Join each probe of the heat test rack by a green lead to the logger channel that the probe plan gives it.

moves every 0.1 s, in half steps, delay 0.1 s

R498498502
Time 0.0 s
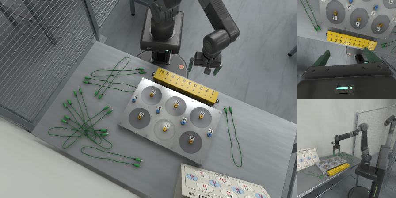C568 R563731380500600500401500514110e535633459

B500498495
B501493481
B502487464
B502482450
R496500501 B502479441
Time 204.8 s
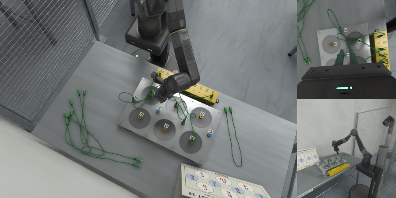C568 R504753357465592516549503587017e519649427

R407500439496522486500
R407502439494520487500
R407504439492518488500
R407506439491518489500
R406508437488516488500
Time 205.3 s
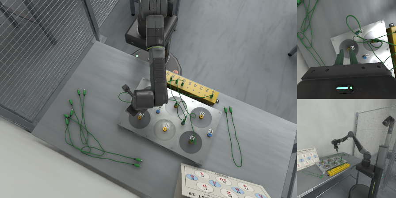C568 R476754338482597516567500574017e501660412

R406510437488512488500
R407512439488512488500
R409516438486510489500
R408522436485508491500
R409530438485508491500
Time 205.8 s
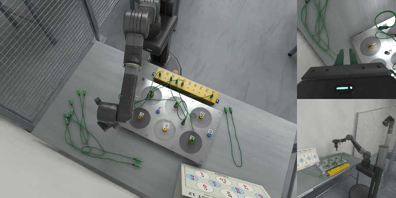C568 R452758321494600507574500567017e487672402

R414542440486508493500
R424562448488506497500
R441578461492504497500
R463574477
R485564491500500500500
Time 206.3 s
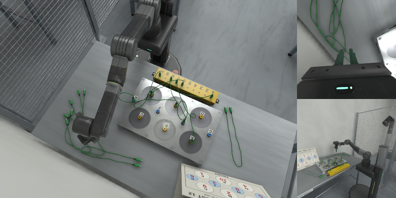C568 R431774307499600499578501563017e473696391

R497544499502500499500
R501530502
R501518502
R501508502500500500500
hold
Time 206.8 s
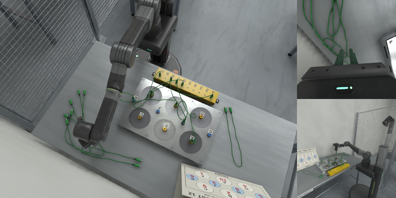C568 R430784306500600500578500563017e471706388

hold
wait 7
R502498504
hold
R502498504
hold
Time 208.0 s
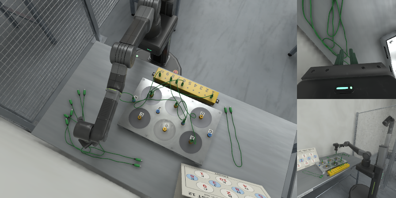C568 R431784307500600500578500563017e471705388

hold
R503512501500502500500
R504528498500504500500
R505546498500506500500
R505556498500508500500
R504546500
